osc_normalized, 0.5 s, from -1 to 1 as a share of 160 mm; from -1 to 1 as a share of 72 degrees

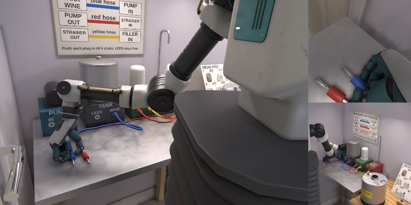R 431 -301 0, -36 10 -93, 71 68 -20, 8, tips 18 30 107, 18 63 108, 6 43 74, -10 40 66, -21 39 60. Base. Camera 234 284 433, -11 -93 -35, -99 9 6

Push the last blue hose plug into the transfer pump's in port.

[0.004, 0.003, 0.000, 0.000, 0.000, 0.000, 1.00, 0.015, 0.110, -0.065, 0.023, -0.103, -0.070, 0.001, 0.000, -0.031, 0.001, 0.000, -0.031, 0.006, 0.003, -0.033, 0.000, 0.000, 0.000]
